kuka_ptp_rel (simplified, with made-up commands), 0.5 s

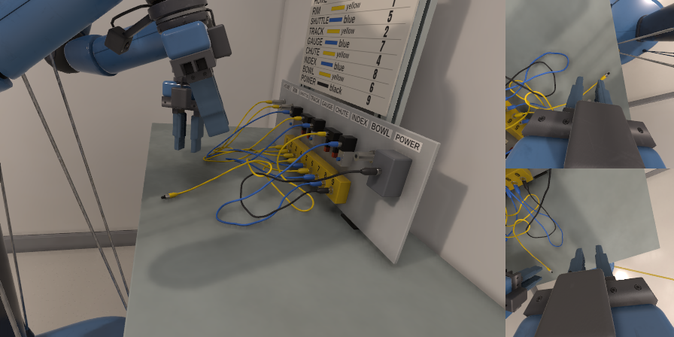R joints -32 -9 139 -10 -109 22, 372 -76 255, 38 4 -93, 9 -100 0, 23. L joints -20 -18 129 5 -108 -84, 301 115 152, 2 -10 -100, -96 27 -4, 26. Torso joints 789. Base. Camera 405 -489 362, 5 92 -38, 99 -1 12

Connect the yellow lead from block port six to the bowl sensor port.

L: PTP_REL {A1 1.15, A2 -4.79, A3 -3.55, A4 -3.16, A5 6.18, A6 -20.40}
